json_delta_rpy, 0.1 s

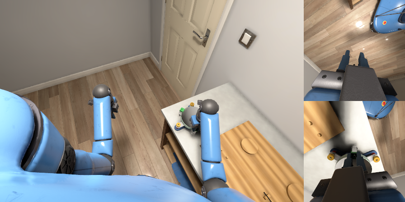R 480 -112 96, 0 0 -100, -45 89 0, 16. L 420 363 98, 4 -2 -100, -99 -10 -4, 30. Base. Camera 98 22 852, 53 17 -83, 31 -95 0

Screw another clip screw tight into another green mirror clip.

{"right": {"position": {"x": 0.3, "y": 0.1, "z": 1.0}, "rotation": {"roll": 0.0, "pitch": 0.0, "yaw": 12.0}}}
